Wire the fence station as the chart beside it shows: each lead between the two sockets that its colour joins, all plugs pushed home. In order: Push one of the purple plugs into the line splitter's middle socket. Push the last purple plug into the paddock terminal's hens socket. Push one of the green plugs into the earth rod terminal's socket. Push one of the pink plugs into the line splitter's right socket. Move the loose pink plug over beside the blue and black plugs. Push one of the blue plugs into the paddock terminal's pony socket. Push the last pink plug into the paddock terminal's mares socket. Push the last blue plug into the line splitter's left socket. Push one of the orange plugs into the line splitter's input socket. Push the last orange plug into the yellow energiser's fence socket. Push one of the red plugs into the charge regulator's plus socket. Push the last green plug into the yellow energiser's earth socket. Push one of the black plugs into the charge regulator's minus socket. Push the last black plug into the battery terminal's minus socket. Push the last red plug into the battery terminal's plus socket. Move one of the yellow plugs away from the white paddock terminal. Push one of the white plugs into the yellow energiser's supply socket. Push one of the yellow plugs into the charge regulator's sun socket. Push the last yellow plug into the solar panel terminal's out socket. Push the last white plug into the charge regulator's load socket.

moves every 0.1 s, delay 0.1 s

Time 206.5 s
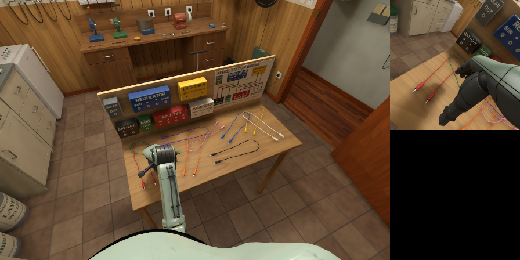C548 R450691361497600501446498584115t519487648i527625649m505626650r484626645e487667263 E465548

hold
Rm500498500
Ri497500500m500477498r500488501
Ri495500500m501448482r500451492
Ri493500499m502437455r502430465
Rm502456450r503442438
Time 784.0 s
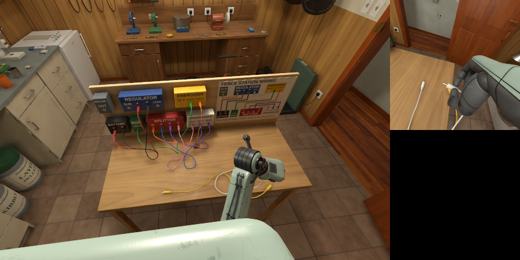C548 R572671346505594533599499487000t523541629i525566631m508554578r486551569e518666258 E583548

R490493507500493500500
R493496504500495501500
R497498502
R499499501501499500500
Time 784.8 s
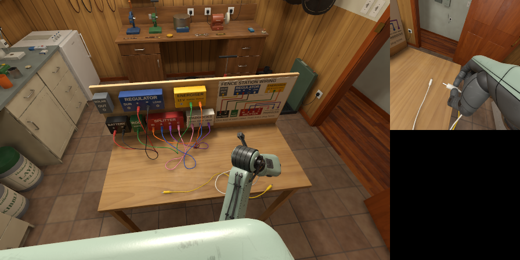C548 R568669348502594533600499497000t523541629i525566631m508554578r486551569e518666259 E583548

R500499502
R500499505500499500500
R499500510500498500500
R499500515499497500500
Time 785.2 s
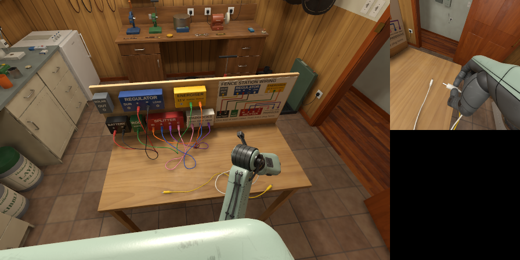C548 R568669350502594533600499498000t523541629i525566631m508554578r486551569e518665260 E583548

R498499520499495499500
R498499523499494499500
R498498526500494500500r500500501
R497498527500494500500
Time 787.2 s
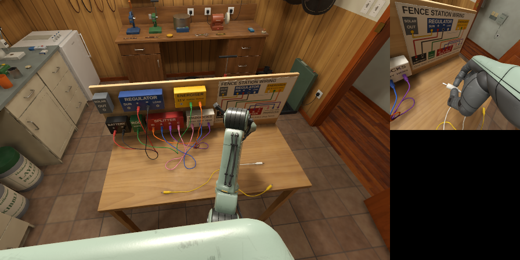C548 R542654383481595523585504553000t523541629i525566631m508554578r486551570e520654286 E583548

R476490502499493501500
R477491503499493501500
R476493504499492502500
R476495506499492502500
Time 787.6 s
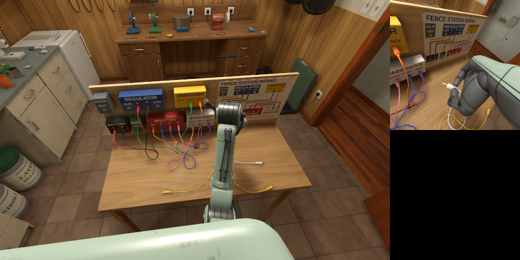C548 R531650384477595520579506561000t523541629i525566631m508554578r486550570e518652290 E583548

R475496507499492502500
R475496508499491502500
R476496509499491501500
R476497510499491501500
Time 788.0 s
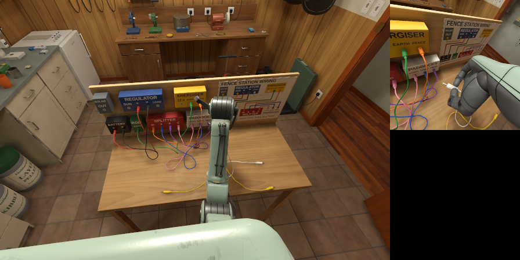C548 R520648387472595515570509571000t523541629i525566631m508554578r486550570e515650293 E583548

R476498510499492502500
R476498511499492502500
R477498512499491501500
R477498512499491501500
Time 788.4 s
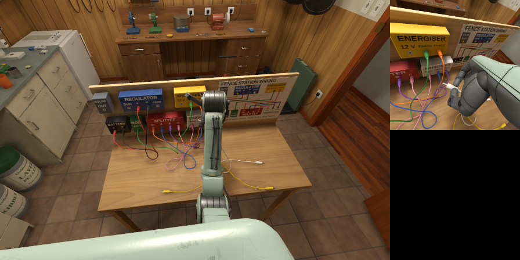C548 R509647391469595509560512579000t523541629i525566631m508554578r486550570e513647297 E583548

R477497513500492501500t501505498i500496499
R477498513500492501500t501504498i500497499m500500499r500501499
R477498513499492501500t501505498
R477499514499491501500i501496498
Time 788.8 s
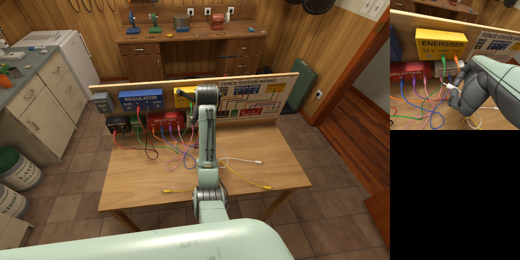C548 R499646397467594503549514586000t523541629i525566631m508554578r486551569e510643302 E583548

R479498514499492501500t501506497i501495497m500500499r500500499
R482499512499493501500t501507497i501494497
R485499509500495500500i501493497r500500499
R489499507500496500500t501508496i501493496m500500499
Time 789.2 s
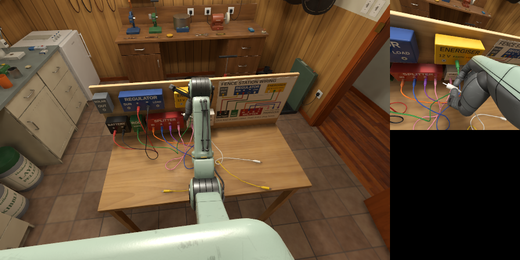C548 R490646402466594497538516591000t523541629i525566631m508554577r486551568e507638307 E583548

R493499505500497501500t501507497i501494497
R496500503t501505498i501496498
R498500501t501504498i501497498m500500501
Rr500500501
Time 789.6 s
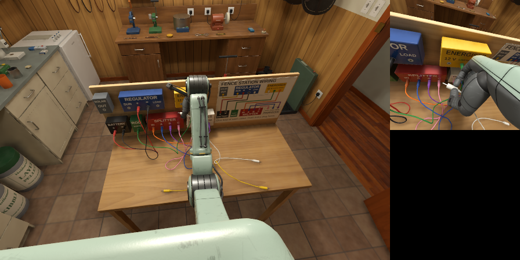C548 R487646404466594496535517592000t523541629i525566631m508554576r486551568e506636309 E583548

Rt500504498m500500502
hold
hold
hold
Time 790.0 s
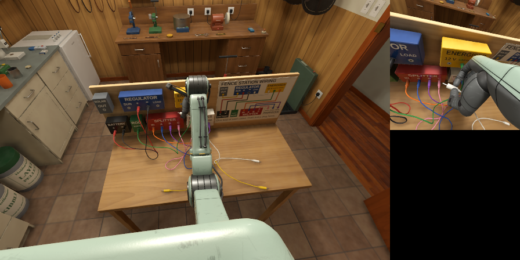C548 R487646404466594496535517592000t523541629i525567631m508554578r486551569e506636309 E583548

hold
hold
R500499500501501499500
R500499500502502499500
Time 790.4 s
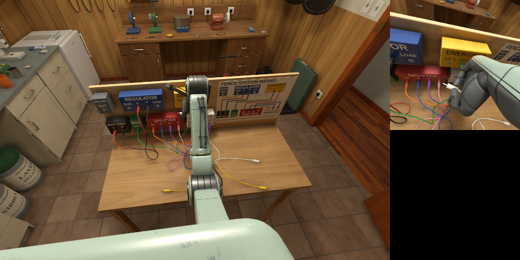C548 R487646404466594496536516592000t523541629i525567631m508554578r486551569e506636309 E583548

R499500499502504499500
R498500499503507498500
R498500499505509498500
R498500499507511497500
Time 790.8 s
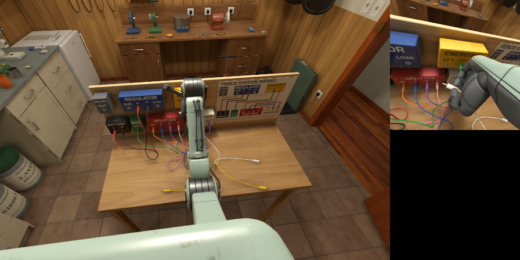C548 R486646405468595503543511589000t523541629i525567631m508554578r486551569e504638307 E583548

R497500500507512497500
R497500500506513497500t501505498i500496498
R497500501506513496500t501504498
R497501501506513496500t501505498
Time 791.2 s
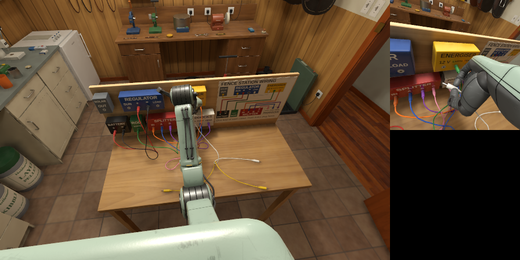C548 R486646406474595518560501580000t523541629i525567631m508554578r486551569e500642303 E583548

R496501501506513496500i501495498m500500499r500500499
R497500501506513495500t501507497i501494497m500500498
R497501501505514495500
R497501502505514496500
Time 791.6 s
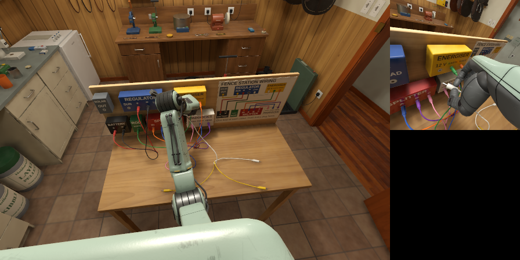C548 R485646408486594531574490566000t523541629i525566631m508554577r486551568e494643299 E583548

R497501503505513496500
R497502503505513496500t501508496i501493496
R497502503504514495500t501507497i501494497
R497501504503514495500t501508496i501493496
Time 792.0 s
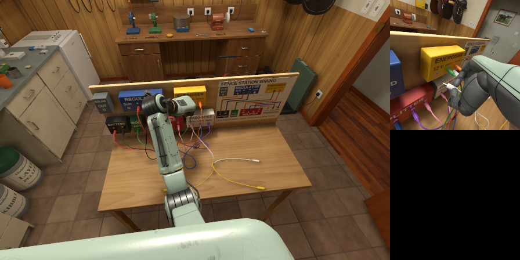C548 R485647410499592539585481548000t523541629i525566631m508554576r486551568e489643299 E583548

R498501504503514496500
R498503503503514496500
R498503503502514495500
R498503503501513495500
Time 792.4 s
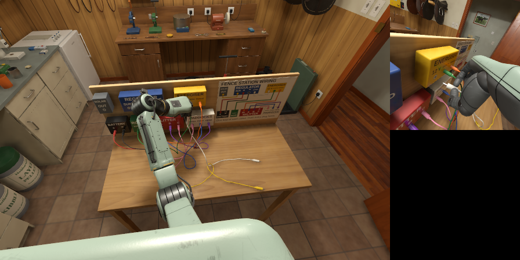C548 R485648412514590542592473528000t523541629i525566631m508554576r486551568e483638301 E583548

R499502504501512496500
R499503505500511497500
R498503507500508497500
R498502508500506498500
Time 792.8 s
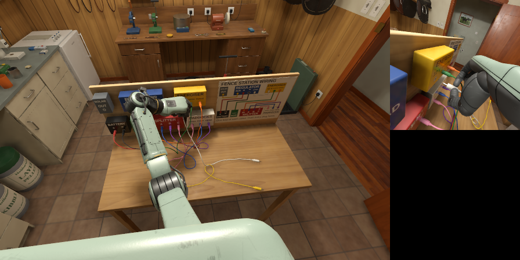C548 R486649415526588539594467511000t523541629i525566631m508554576r486551568e478631307 E583548

R498501509i501494497r500501499
R499499509500501500500t500506497
R500499506i501495497
R500499503t500504498i500497498r500499501
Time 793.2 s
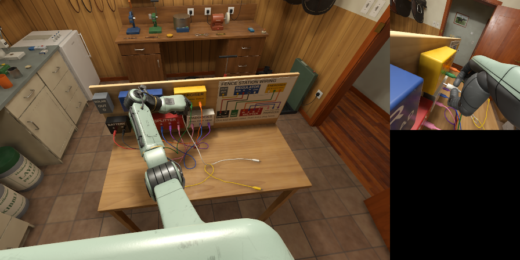C548 R485649418529588538594466507000t523541629i525566631m508554576r486552567e476624311 E583548

Ri501497498m500500501
Rm500500502r500499502
R500500500
hold
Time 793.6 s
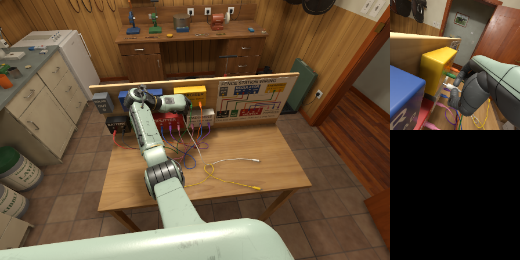C548 R485649419529588538594466507000t523541629i525567631m508554577r486551569e476623312 E583548

hold
R500499500
R500498501499501500500
R501498502498501500500
R501498502
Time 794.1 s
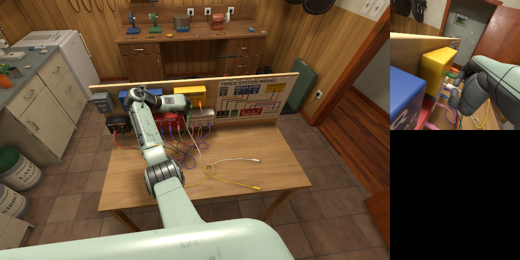C548 R485649419529588537594466507000t523541629i525567631m508554578r486551569e476622313 E583548

R500499501499500500500
R500499501
R500500501
R500500501
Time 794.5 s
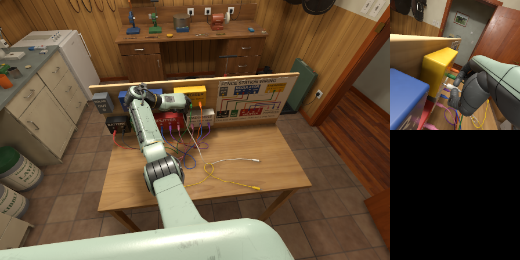C548 R485649420530589536594466507000t523542629i525567631m508554578r486551569e475620314 E583548

R500500502
hold
hold
R499500500
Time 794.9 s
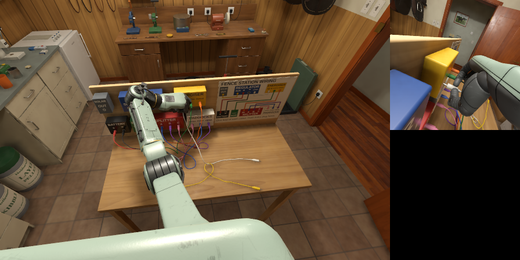C548 R485649421529589536594466507000t523542629i525567631m508554578r486551569e475619314 E583548

hold
hold
hold
hold
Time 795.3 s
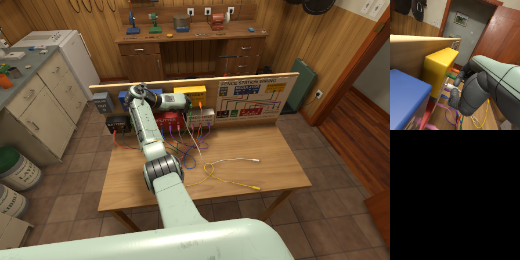C548 R485649421529589536594466507000t523542629i525567631m508554578r486551569e475619314 E583548

Rt501505498i500495498
R500499500m500500499r500500499
R500499501
Rm500500498
R500500502r500501499
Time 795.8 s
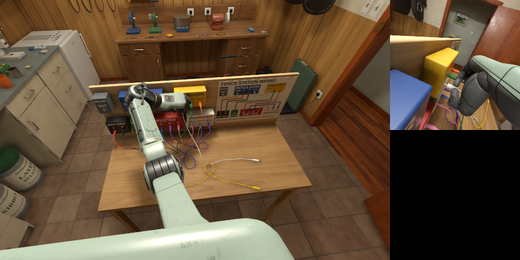C548 R485649421529589536594466507000t523542629i525567631m508554577r486551569e475619315 E583548

R500500503t501507497i501494497
R500500503i501493496
R500500503t502508496i502492496
R499500504t503509495i502491495
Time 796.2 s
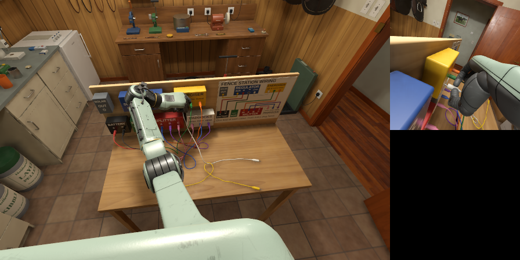C548 R485649422530589536594466507000t522542629i525567631m508554576r486552568e475618315 E583548

Rt503510495i502490495
Rt502511495
hold
hold
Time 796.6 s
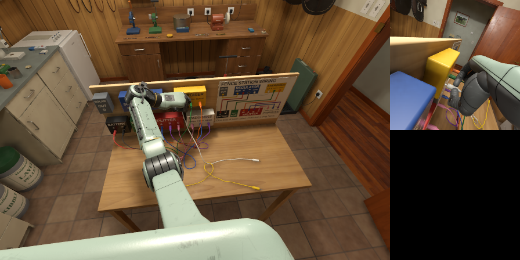C548 R485649422530589536594466507000t523542629i525566631m508554576r486552568e475617316 E583548

R500500502t501506497i501495497
Rt500499500i500499500
Ri500501500
Rt500499500
Rt500499500i500502500
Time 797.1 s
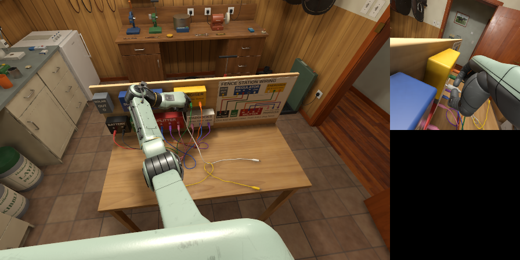C548 R485649423529589536594466507000t523541629i525567632m508554576r486552568e475617316 E583548

Rt501498500
Rt500494501i499506500m500500501r500500501
Rt500494500i499508499m500499506r500498505
Rt499497500m500500507r500499506
